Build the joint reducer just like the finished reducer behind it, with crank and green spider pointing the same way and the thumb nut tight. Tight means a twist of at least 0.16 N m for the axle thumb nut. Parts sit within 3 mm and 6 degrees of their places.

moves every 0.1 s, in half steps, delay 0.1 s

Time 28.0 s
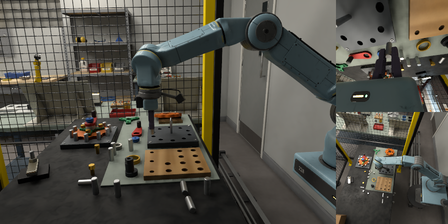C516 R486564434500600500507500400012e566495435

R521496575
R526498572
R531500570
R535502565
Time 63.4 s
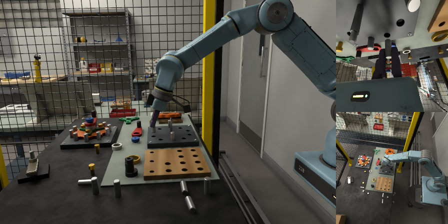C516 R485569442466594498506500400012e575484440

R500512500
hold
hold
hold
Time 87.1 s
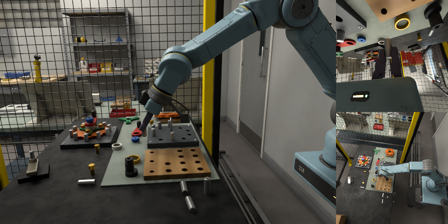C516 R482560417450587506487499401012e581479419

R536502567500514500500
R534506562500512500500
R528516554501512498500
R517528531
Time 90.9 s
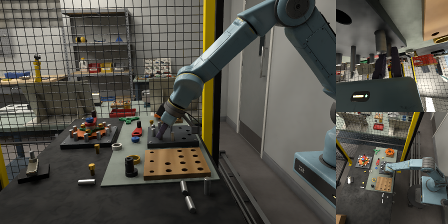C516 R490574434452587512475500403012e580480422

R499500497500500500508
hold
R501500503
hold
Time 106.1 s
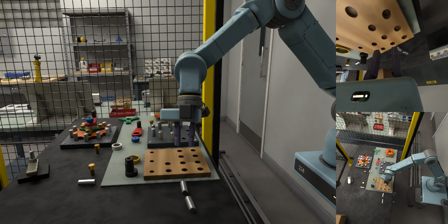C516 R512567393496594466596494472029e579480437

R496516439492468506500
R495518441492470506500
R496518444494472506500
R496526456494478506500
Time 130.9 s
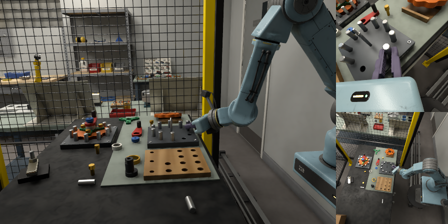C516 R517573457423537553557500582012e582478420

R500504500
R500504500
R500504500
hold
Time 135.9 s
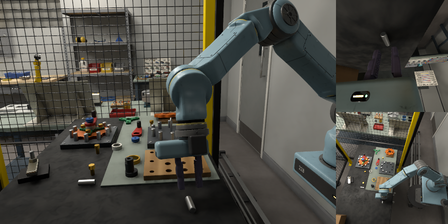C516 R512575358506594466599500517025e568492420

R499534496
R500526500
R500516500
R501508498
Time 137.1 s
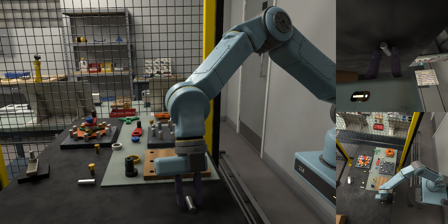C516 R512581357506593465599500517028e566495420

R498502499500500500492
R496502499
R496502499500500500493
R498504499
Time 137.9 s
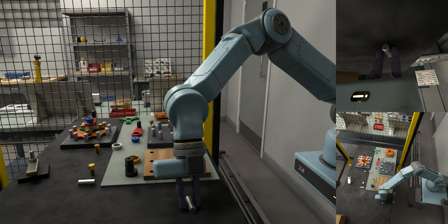C516 R511582357506593465599500517018e565496419

R500500500500500500481
hold
hold
hold
hold
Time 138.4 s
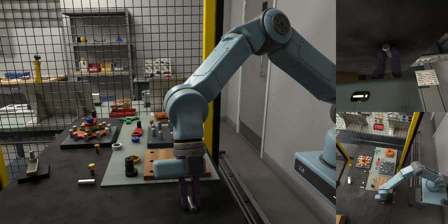C516 R511582357506593465599500517013e565496419

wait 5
R500498500
R500496500
R503488499
R503482499
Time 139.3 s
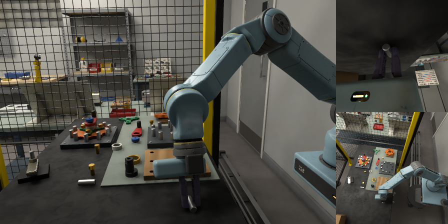C516 R511581357506593465599500517012e566495419

R500478500
R498474499
R499466504
R501462509504500501500
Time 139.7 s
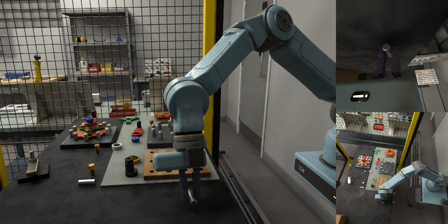C516 R512576356506593465599500517012e568493420

R502468524509496505500
R506476538514492509500
R508482549519492511500
R509488554521492512500
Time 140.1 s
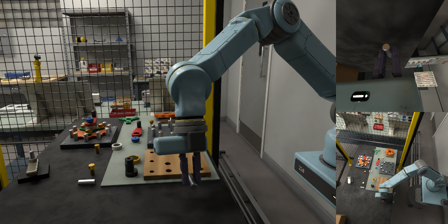C516 R512570363502596472598504521012e573487420

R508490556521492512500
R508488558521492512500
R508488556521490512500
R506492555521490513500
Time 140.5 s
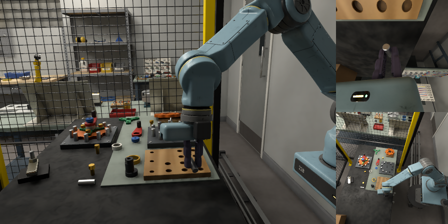C516 R514567375495599487596508527012e580480421

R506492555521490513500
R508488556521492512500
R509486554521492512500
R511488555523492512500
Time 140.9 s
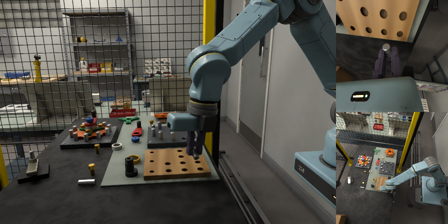C516 R516565387486599502593512536012e587475421

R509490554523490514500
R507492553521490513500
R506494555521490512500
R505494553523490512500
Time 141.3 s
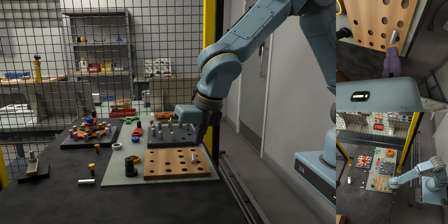C516 R518563399475595517588515544000e593470421

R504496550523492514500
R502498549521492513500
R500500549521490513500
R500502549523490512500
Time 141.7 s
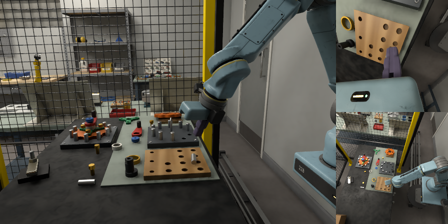C516 R518562410465589530584516553000e597468419

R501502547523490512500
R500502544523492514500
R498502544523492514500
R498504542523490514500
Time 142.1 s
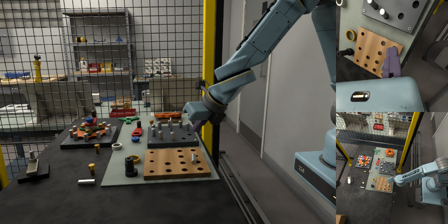C516 R518563420454579541578514561000e599468417

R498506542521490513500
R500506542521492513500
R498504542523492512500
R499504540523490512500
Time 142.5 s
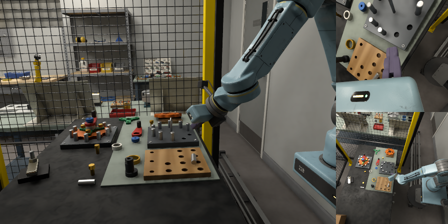C516 R518564429444566549572511568000e599468414

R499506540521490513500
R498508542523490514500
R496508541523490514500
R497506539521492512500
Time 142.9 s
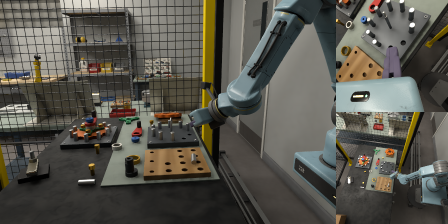C516 R517565438434552555566506575000e595471412

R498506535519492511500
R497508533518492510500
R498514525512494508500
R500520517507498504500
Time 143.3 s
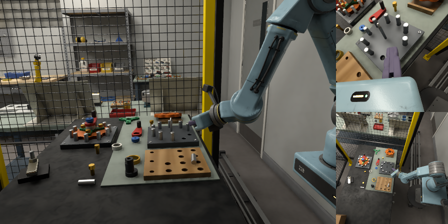C516 R517567446427539557562501579000e589474412

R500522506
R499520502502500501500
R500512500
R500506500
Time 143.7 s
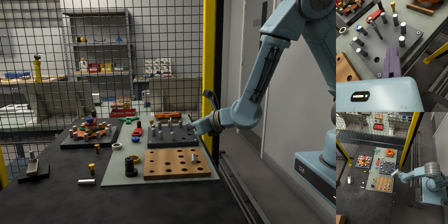C516 R517571447426536557561500579000e585478411

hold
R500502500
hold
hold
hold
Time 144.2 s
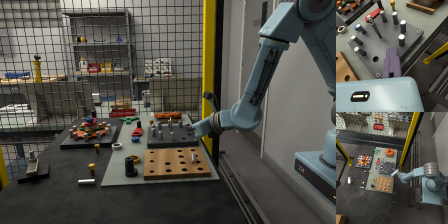C516 R517572447426536557561500579000e585478411

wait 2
R501496498
R501490496500500500514
R504482495500500500507
R504476493498500499508
R505476487491504497500
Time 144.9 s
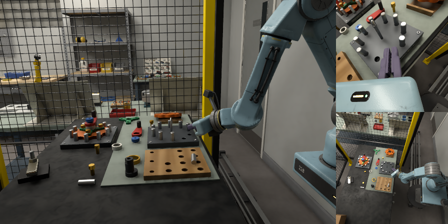C516 R517569446426536557561500579004e588475411

R505482480484508492504
R503488473478512490500
R503492472474514489500
R504492470473514486500
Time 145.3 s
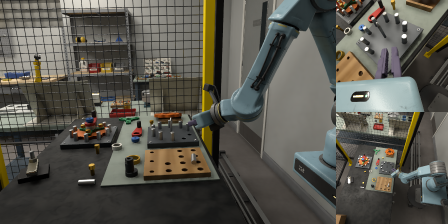C516 R518565442432548556567506574008e595470413

R506492470473514486504
R505494468472514488500
R503496467472514488500
R503496467472514488500
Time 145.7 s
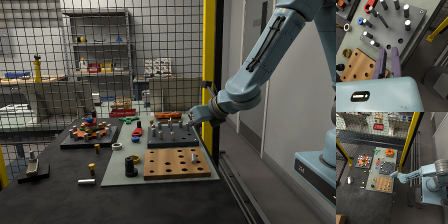C516 R519564435443564551575514565012e600468415

R502496469472516488504
R504496470473516486500
R502498469471514486500
R502498471470514488500
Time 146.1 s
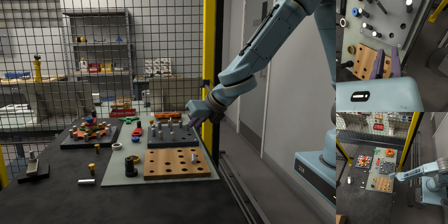C516 R520563428455579542583519553016e601466419

R502500471472514488504
R500502470473514486500
R500502468471514486500
R500502470470516488500
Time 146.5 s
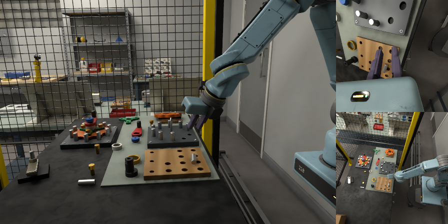C516 R520563421467590529590520539020e599467424

R500504468472516488500
R498506468472514488500
R500506468472514488505
R500506470473514486500
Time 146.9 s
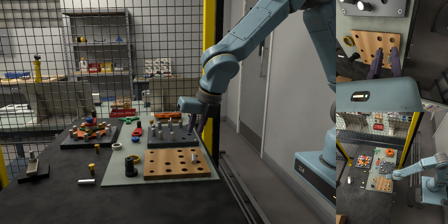C516 R520564414478597512595519525020e595468428

R498508470473514486500
R496510469472514488500
R498510468472514488500
R496508469472514488500
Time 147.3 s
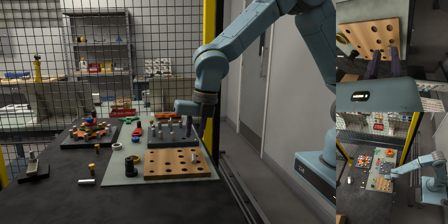C516 R520566408487599494598513511025e591471433

R495508471470514488500
R497510472472514488500
R497514472474514489500
R498520474478512490500
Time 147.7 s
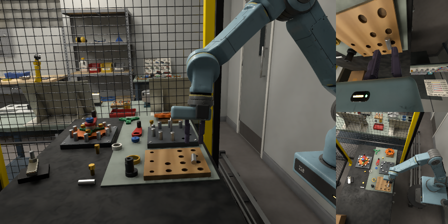C516 R519568401494597475600506498025e586475438

R498526480482510492500
R498528489489506494500
R499528496
R500522500
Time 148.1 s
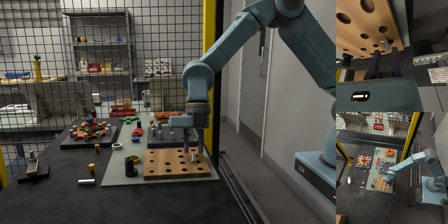C516 R518573398497594465600500492025e581479441

R502514501
hold
hold
R500500500
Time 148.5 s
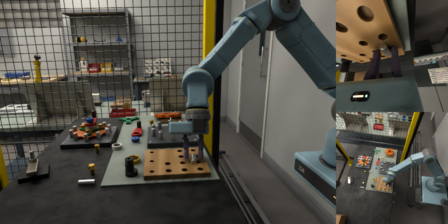C516 R518576398497594465600500492025e580480441

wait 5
R498500499500500500496
R496500501
R494502500500500500494
R494502498
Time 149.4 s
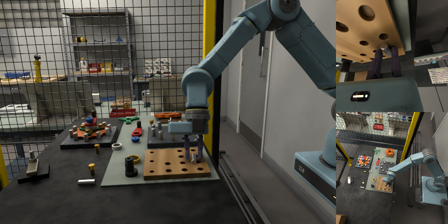C516 R518576398497594465600500492019e580480441

R494504498
R498504499
R500504500
hold
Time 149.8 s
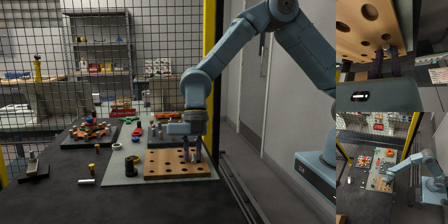C516 R517577397497594465600500492019e579481441

hold
R500500500500500500481
hold
hold
hold
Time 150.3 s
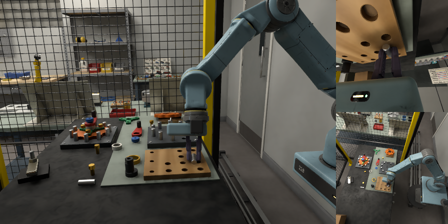C516 R517577397497594465600500492013e579481441

hold
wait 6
R500498500
R500494500
R500492500
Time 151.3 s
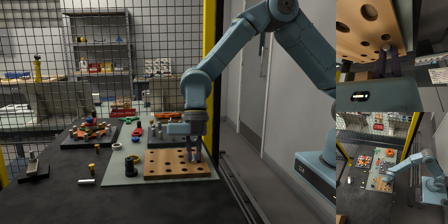C516 R517576397497594465600500492012e579480441

R500492500
R500492500
R500492500
R500494500
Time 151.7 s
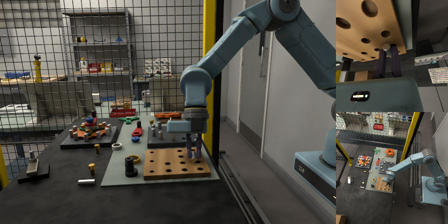C516 R517575397497594465600500492012e580480441

hold
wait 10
R500498500
R499496502
R501492504504498501500
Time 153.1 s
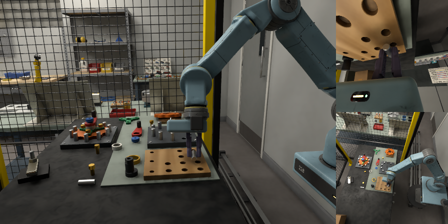C516 R517574397497594465600500492012e580480441

R502490507505496504500
R504488508507496504500
R502488511509496503500
R502490513513494505500
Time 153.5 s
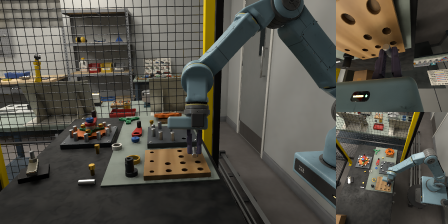C516 R518572399496595469600502495012e583477439

R501492515514492507500
R502492518516490508500
R500494519518490508500
R500496519520490509500
